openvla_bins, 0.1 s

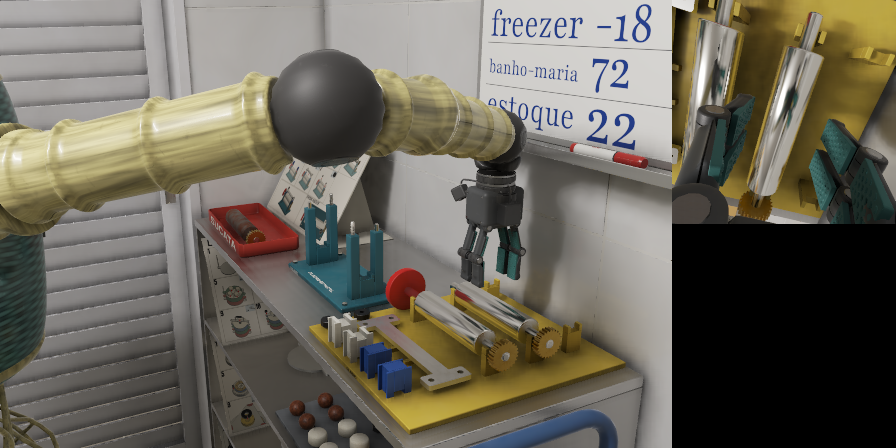R 264 79 1135, 1 95 30, 91 -14 40, 62. Base. Camera 546, -2 -95 -30

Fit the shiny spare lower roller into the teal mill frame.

130 129 127 128 128 128 141 128 128 128
